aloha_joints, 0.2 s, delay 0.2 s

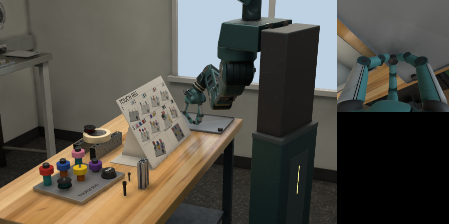R joints 43 52 56 41 -100 105, 534 -330 41, 1 0 -100, -74 -67 0, 19, tips 0 -17 152, 16 9 151, -15 9 152. Torso joints 576. Base. Camera -832 1318 780, 65 -69 -31, -73 -68 -1
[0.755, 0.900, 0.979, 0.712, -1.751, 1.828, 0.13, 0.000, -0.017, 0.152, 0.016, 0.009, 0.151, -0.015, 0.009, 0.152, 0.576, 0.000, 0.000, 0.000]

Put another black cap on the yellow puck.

[0.731, 0.879, 1.382, 0.752, -1.896, 2.079, 0.03, 0.000, -0.008, 0.147, 0.003, 0.001, 0.145, -0.003, 0.002, 0.145, 0.576, 0.000, 0.000, 0.000]
